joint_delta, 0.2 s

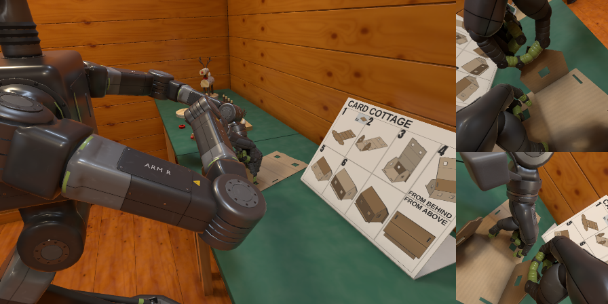R joints 62 15 -74 110 27 -95 58, 441 26 95, 5 -13 -99, 94 34 0, 0, tips 17 41 106, 19 50 108, 7 45 63, -10 43 57, -22 42 52. L joints 74 39 -92 87 100 -44 -30, 480 96 17, -10 -3 -99, -34 94 1, 47, tips 15 -5 124, 15 -90 125, 6 -44 73, -10 -41 65, -21 -39 59. Torso joints 294. Base. Camera 197 -636 503, 27 86 -44, 95 -32 -4

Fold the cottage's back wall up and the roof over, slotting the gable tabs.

R514490507507513478504501t503519487i504483487m500500500r499499500l500500500 L507502512493514484489504t500503500i500498500m500500501r500500501l500500500
